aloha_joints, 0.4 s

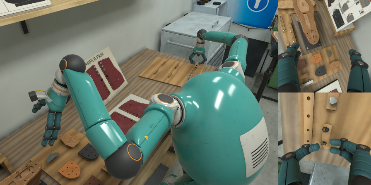R joints 91 93 -74 71 -77 81 142, 515 -559 855, 0 0 -100, 79 61 0, 24, tips 0 -21 130, 12 20 131, -12 20 131. L joints 117 146 -62 119 -94 104 -6, 244 625 1129, 20 54 -82, 98 -7 19, 126, tips 0 75 145, 12 -74 147, -12 -74 147. Torso joints 390. Base. Camera -338 676 1611, 64 -50 -58, -62 -79 0
[2.043, 2.556, -1.078, 2.074, -1.636, 1.822, -0.098, 1.00, 0.000, 0.075, 0.145, 0.012, -0.074, 0.147, -0.012, -0.074, 0.147, 1.584, 1.627, -1.300, 1.239, -1.341, 1.414, 2.472, 0.19, 0.000, -0.021, 0.130, 0.012, 0.020, 0.131, -0.012, 0.020, 0.131, 0.390, 0.000, 0.000, 0.000]

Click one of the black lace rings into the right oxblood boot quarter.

[2.043, 2.556, -1.078, 2.074, -1.636, 1.822, -0.098, 1.00, 0.000, 0.075, 0.145, 0.012, -0.074, 0.147, -0.012, -0.074, 0.147, 1.576, 1.627, -1.301, 1.243, -1.341, 1.404, 2.474, 0.14, 0.000, -0.015, 0.130, 0.012, 0.015, 0.131, -0.012, 0.015, 0.131, 0.390, 0.000, 0.000, 0.000]
